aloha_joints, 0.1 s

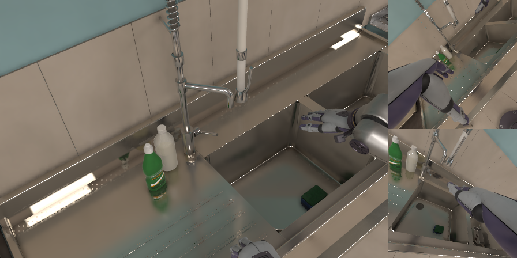R joints 1 -6 92 -38 61 30, 407 -463 580, 0 0 -100, 88 -47 0, 37, tips 72 107 85, 33 156 109, 6 166 116, -22 155 112. L joints -65 6 94 -32 68 40, 321 -17 623, 0 0 -100, -89 46 0, 106, tips 17 12 136, 28 -115 137, 5 -116 138, -18 -116 134. Camera 166 285 1418, 50 -48 -72, -75 -66 -7
[-1.133, 0.112, 1.644, -0.551, 1.194, 0.704, 1.00, 0.017, 0.012, 0.136, 0.028, -0.115, 0.137, 0.005, -0.116, 0.138, -0.018, -0.116, 0.134, 0.013, -0.097, 1.597, -0.655, 1.056, 0.520, 0.35, 0.072, 0.107, 0.085, 0.033, 0.156, 0.109, 0.006, 0.166, 0.116, -0.022, 0.155, 0.112]

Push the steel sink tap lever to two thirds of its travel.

[-1.133, 0.112, 1.644, -0.551, 1.194, 0.704, 1.00, 0.017, 0.012, 0.136, 0.028, -0.115, 0.137, 0.006, -0.116, 0.138, -0.018, -0.116, 0.134, 0.013, -0.097, 1.598, -0.655, 1.056, 0.519, 0.32, 0.062, 0.114, 0.082, 0.033, 0.159, 0.105, 0.005, 0.170, 0.111, -0.022, 0.160, 0.107]
